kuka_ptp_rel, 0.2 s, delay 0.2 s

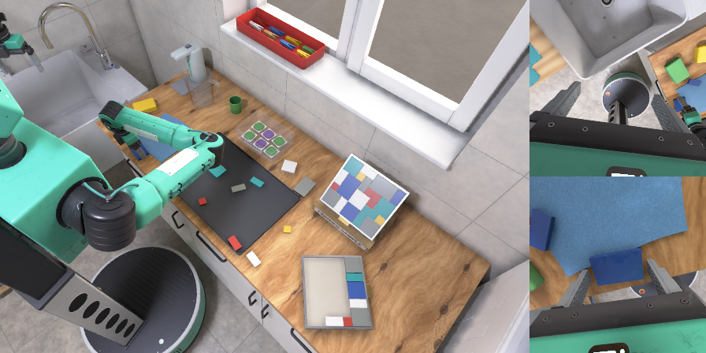R joints 67 -1 -91 100 -118 96 120, 413 142 25, 10 -3 -99, -34 -94 -1, 87. L joints 106 98 -80 123 -77 113 -115, 348 508 303, 0 0 -100, 59 -80 0, 110. Torso joints 693. Base. Camera -38 -731 1065, 48 29 -83, 52 -85 0

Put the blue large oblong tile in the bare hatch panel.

; hold
